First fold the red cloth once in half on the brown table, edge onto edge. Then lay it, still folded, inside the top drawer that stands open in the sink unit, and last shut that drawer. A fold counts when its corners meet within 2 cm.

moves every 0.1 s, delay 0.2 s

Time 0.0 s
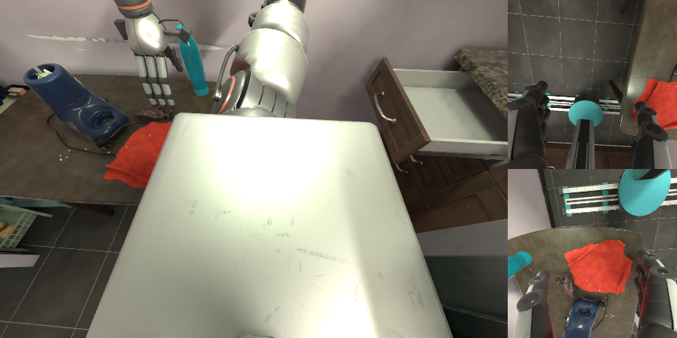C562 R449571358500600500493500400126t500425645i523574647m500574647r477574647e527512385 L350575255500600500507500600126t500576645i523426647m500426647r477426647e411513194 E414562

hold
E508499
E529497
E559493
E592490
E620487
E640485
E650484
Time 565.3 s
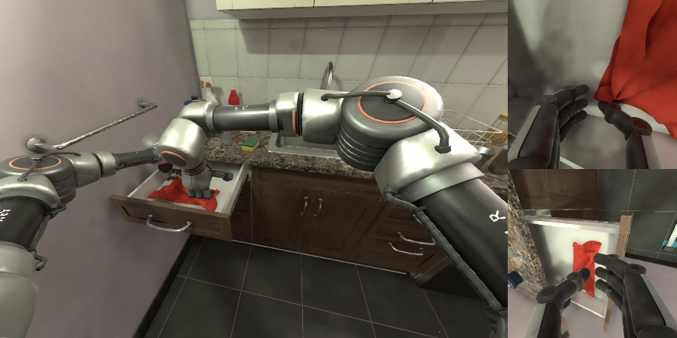C536 R466590353495590544491543410006t500487645i523511647m500511647r477511646e548521309 L401634425497592538469536412014t500518646i523486646m500486646r477486647e386557321 E509536

L500491490499495499500
L500491490497493500500
L500492488494492500500
L500493488493492499500
L500494488493492499500
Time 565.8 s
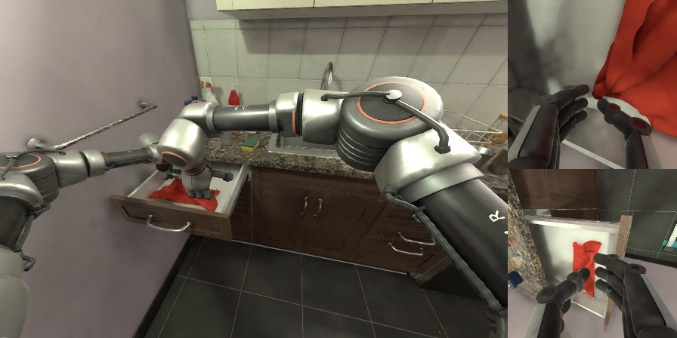C536 R466590353495590544491543410006t500487645i523511647m500511647r477511646e548521309 L401629421494593537478535409013t500516645i523486646m500486646r477486647e383554319 E509536

L500496489493492500500
L501496492494494500500
L501498495496497500500
hold
L499500500
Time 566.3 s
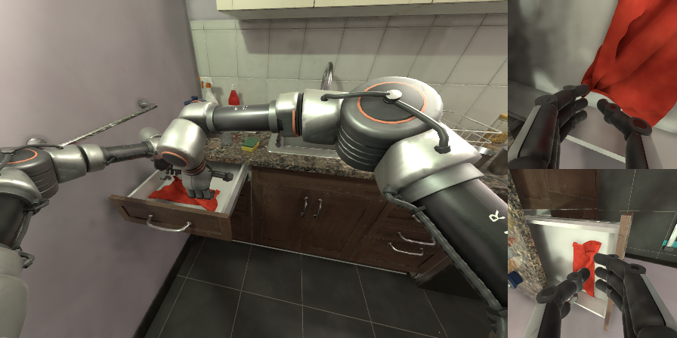C536 R466590353495590544491543410006t500487645i523511647m500511647r477511646e548521309 L401626415491596526490525404013t500516645i523486646m500486646r477486647e384552319 E509536

hold
Lt500503500i500496500m500497500r500497500
Lt500509500i500491500m500491500r500491500
L500500501501500500500t500514500i500486500m500486500r500486500
Lt500518500i500482500m500482500r500482500
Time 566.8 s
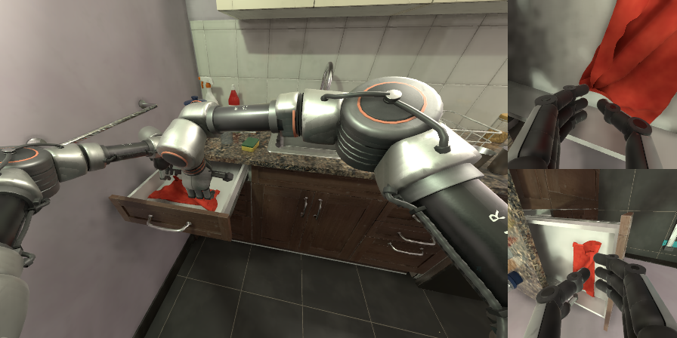C536 R466590353495590544491543410006t500487645i523511647m500511647r477511646e548521309 L401626415491597524491524403015t500517645i523485646m500485647r477485647e384552320 E509536

L500499501501500500500t500515500i500485500m500486500r500485500
L500499502502500500500m500491500
L501499502
L501499501501500499500
L500499501501500499500
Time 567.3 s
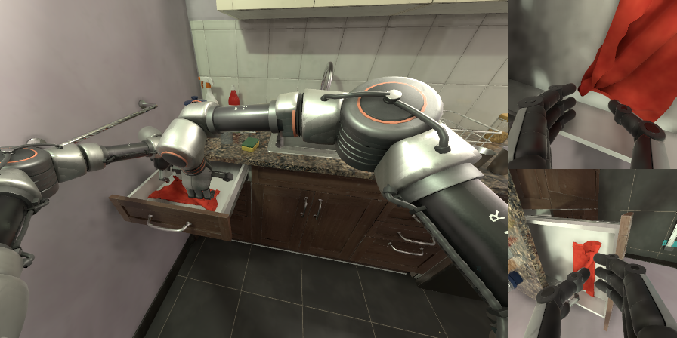C536 R466590353495590544491543410006t500487645i523511647m500511647r477511646e548521309 L401626415491596526491526404051t500535645i523466646m500466647r477466647e383552319 E509536

L500499501502500500500
hold
L500499501
L500500502501500500500
hold
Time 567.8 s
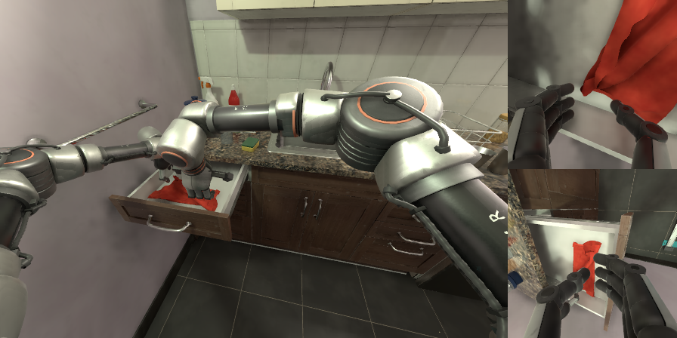C536 R466590353495590544491543410006t500487645i523511647m500511647r477511646e548521309 L402625416491595529491528404054t500537645i523464646m500465647r477464647e383552319 E509536

L500500500
hold
hold
Le501495500
Le503490502
L501500500e506484504
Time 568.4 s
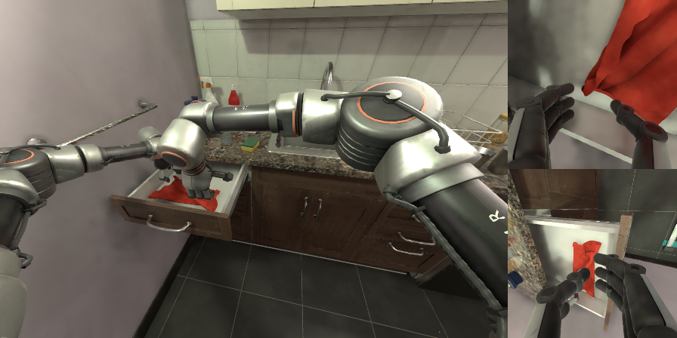C536 R466590353495590544491543410006t500487645i523511647m500511647r477511646e548521309 L402625416491595530491529405054t500537645i523464646m500465647r477464647e383551319 E509536

Le508479504
Le510478505
Le511479505
Le513478505
Le514479505
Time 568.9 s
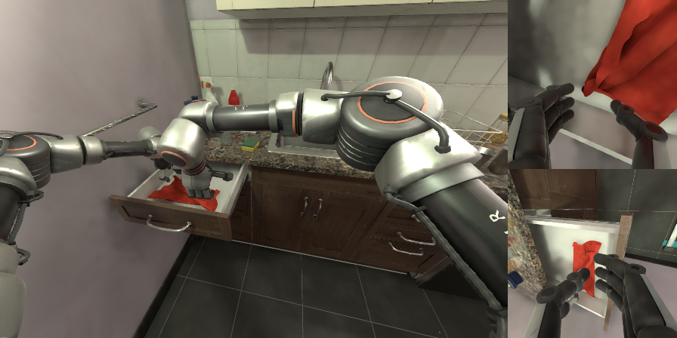C536 R466590353495590544491543410006t500487645i523511647m500511647r477511646e548521309 L402625416491595530491529405054t500537645i523464646m500465647r477464647e387540321 E509536

hold
hold
L499500500
hold
hold
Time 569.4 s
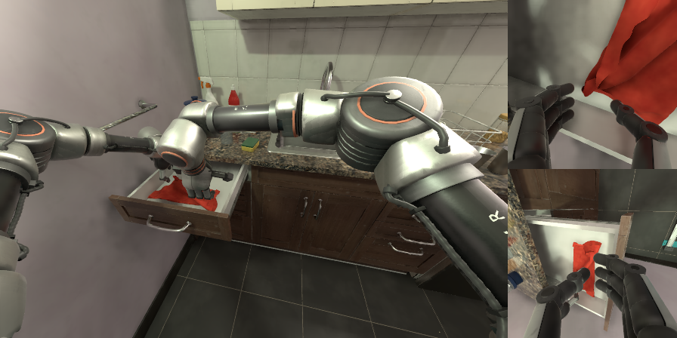C536 R466590353495590544491543410006t500487645i523511647m500511647r477511646e548521309 L402625416491595530491529405054t500537645i523464646m500465647r477464647e391535322 E509536

R501500500 L501500500
R503500501 L504500502 B500500502
R506500502500501500500 L509500505500501500500e509499505 B500500506
R510500503500502500500 L515500507500502500500e512499507 B500500510
R513500503500503500500 L520500509500503500500e514502509 B500501514
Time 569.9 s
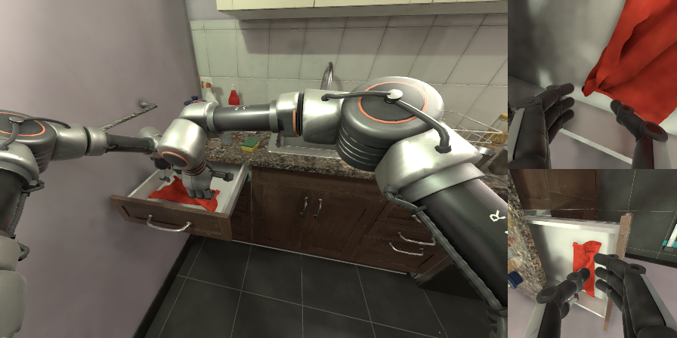C536 R466590353495590544491543410006t500487645i523511647m500511647r477511646e549521309 L403625417491595530491529405054t500537645i523464646m500465647r477464647e392535323 E509536

R516500503500504500500 L524500511500504500500e517503510 B500501517
R518500504500504500500 L527501512500504500500e519505511 B500501519
R520499504500504500500 L529500512500504499500e520504511 B500501520
R521500503500504500500 L531500512500504500500 B500501521
R520500503500504500500 L531499511500504500500 B500500520
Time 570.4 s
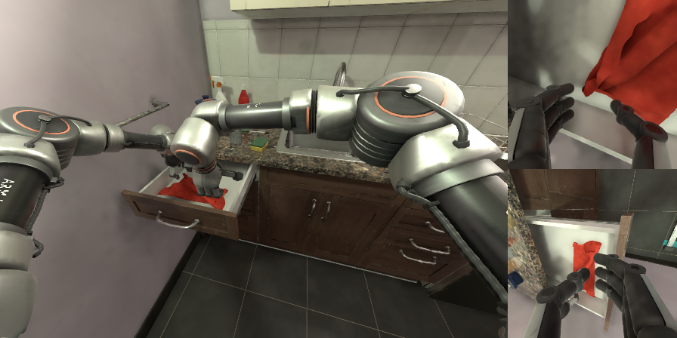C536 R475590355497590544485543411006t500487645i523511647m500511647r477511646e555519310 L415625423493595530485529405054t500537645i523464646m500465647r477464647e401537328 E509536

R519500503500504500500 L529500510500504500500 B500500519
R517500503500504500500 L525500509500504500500 B500501517
R514500502500503499500 L521500507500503500500 B500501515
R510500501499502499500 L515501505500502500500 B500500511
R507500500 L510500503 B500500507
